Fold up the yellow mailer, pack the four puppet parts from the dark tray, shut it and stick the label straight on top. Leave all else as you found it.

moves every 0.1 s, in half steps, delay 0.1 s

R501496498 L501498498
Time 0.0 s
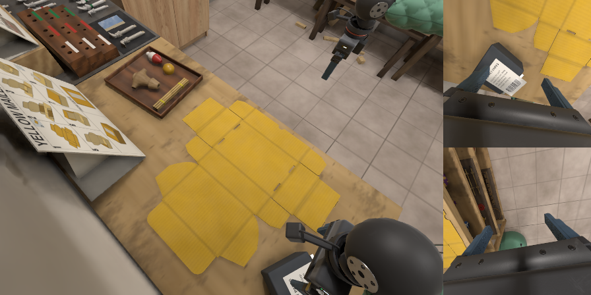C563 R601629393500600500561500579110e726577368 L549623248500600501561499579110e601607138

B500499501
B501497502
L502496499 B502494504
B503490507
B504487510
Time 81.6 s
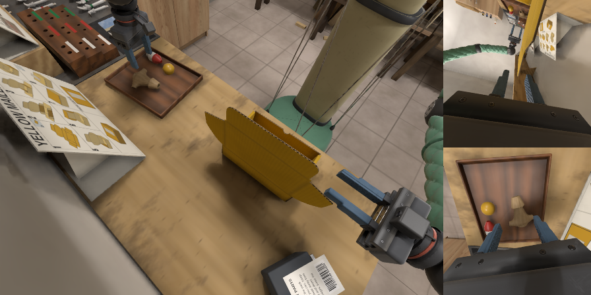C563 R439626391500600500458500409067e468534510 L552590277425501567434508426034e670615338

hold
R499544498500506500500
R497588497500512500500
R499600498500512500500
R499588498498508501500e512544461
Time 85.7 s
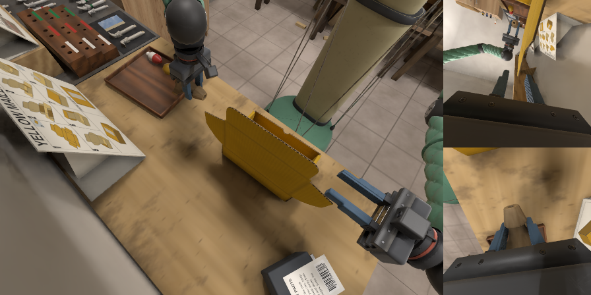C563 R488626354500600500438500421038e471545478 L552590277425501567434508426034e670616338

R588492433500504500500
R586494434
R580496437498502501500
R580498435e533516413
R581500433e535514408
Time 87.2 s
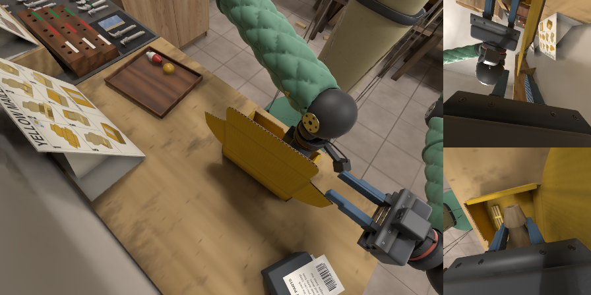C563 R550633303500600500436500423038e501558420 L553590277425501567434508426034e670616338

R499576504
R500574506
R501556504
R502540501
R501516502
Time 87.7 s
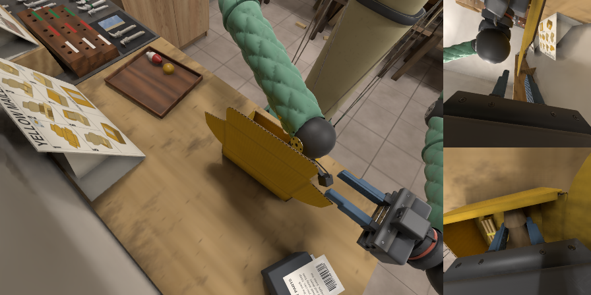C563 R551652303500600500436500423038e508566419 L552590277425501567434508426034e670616338

hold
R499496504
hold
hold
hold
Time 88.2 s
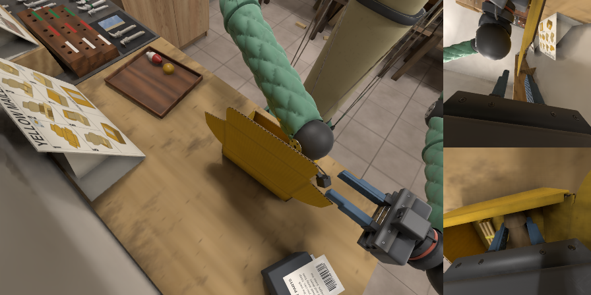C563 R551654303500600500436500423038e508567419 L553590277425501567434508426034e670616338

R499496502
hold
hold
R499498504
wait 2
R501496502500500500514
R501496502500500500510
hold
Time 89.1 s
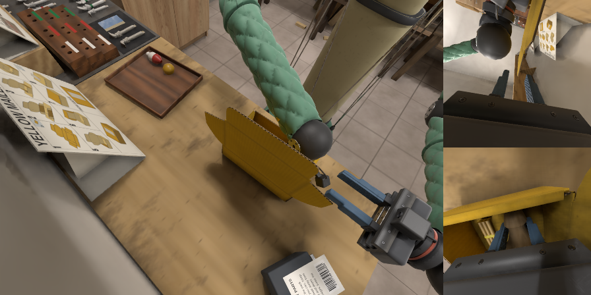C563 R550654303500600500436500423038e508567419 L553590277425501567434508426034e670616338

hold
R501474502
R499434502e487472489
R498404501e478458487
R499398502
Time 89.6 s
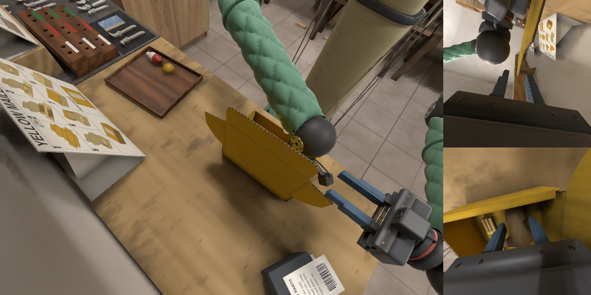C563 R550645303500600500436500423048e504562419 L553590277425501567434508426034e670616338

R488410518502500499506
R463428541
R442452563
R433480576500500500500
R427494582e451490573
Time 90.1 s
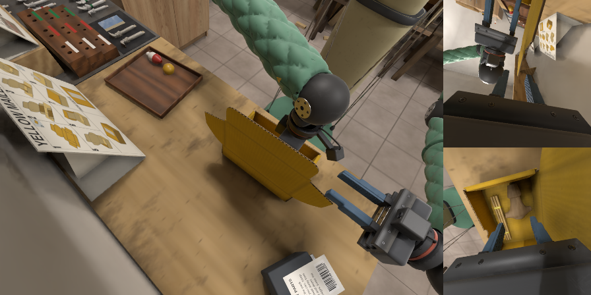C563 R543627311500600500436500423054e494556427 L553590277425501567434508426034e670616338

R425498582e454488574
R427496577e459490573
R427496577e464492574
R426496578e465490580
R428496579e469488579
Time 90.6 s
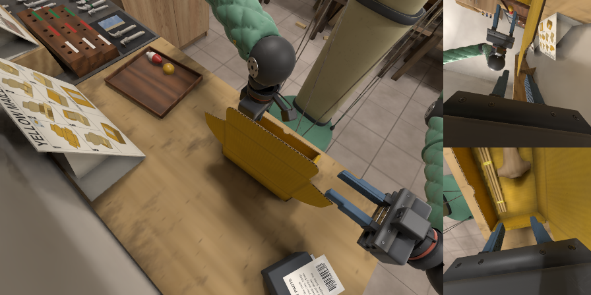C563 R523626332500600500436500423054e481552450 L553590277425501567434508426034e670616338

R425496584e470486582
R429496583e474486581
R426498586e477486583
R429496581e481484577
R427496577e485482574
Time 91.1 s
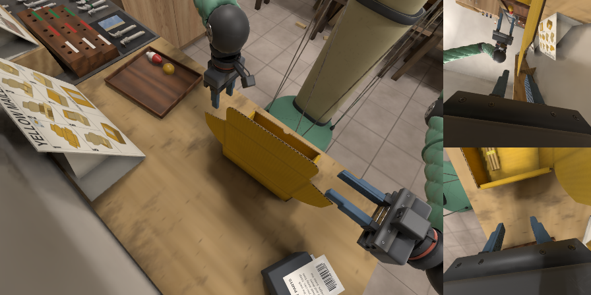C563 R501626356500600500436500423054e472547480 L553590277425501567434508426034e670616338

R426496578
R424496578
R426496578
R427498577500498500500
R431500576e498482561
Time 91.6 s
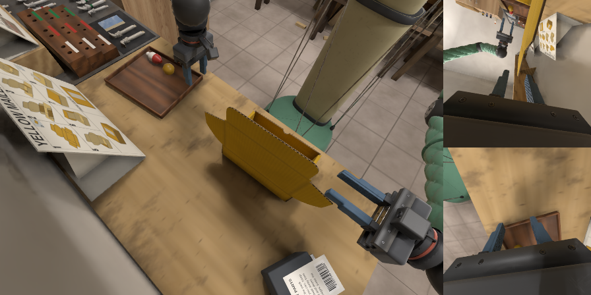C563 R480626377500600500436500423054e469541503 L552590277425501567434508426034e670616338

R431500576e498476561
R428498579
R429496581
R429496581500498500500
R431498576
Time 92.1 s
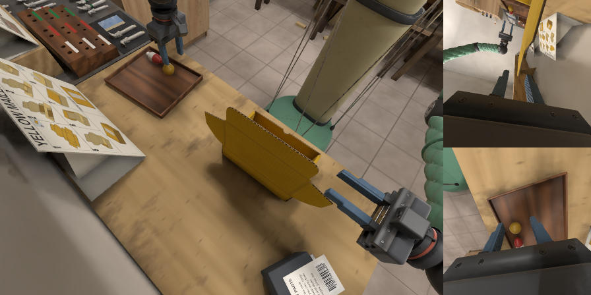C563 R460626399500600500437500422054e470534523 L552590277425501567434508426034e670616338

R431498576
R431496576e505478540
R432496578
R448494561
R481496528
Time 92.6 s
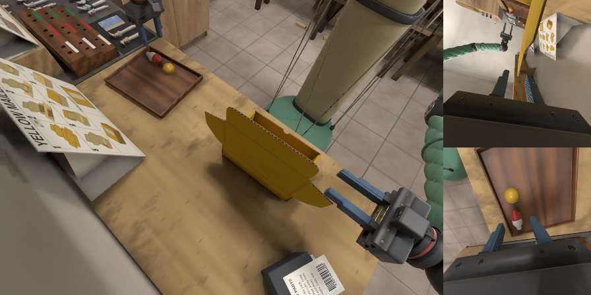C563 R441626420500600500438500422054e472529537 L552590277425501567434508426034e670616338

R498496507
hold
hold
hold
R504496499
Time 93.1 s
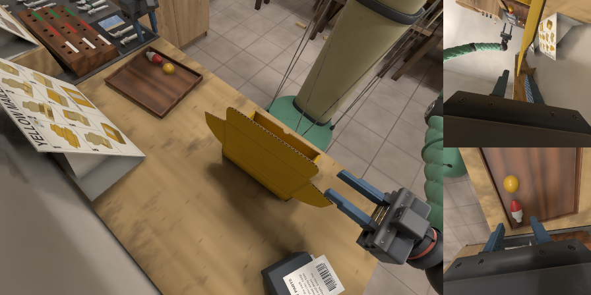C563 R440626422500600500438500422054e473529538 L552590277425501567434508426034e670616338

R506496498
hold
hold
hold
R498544501500496500500
R495588503500494500500
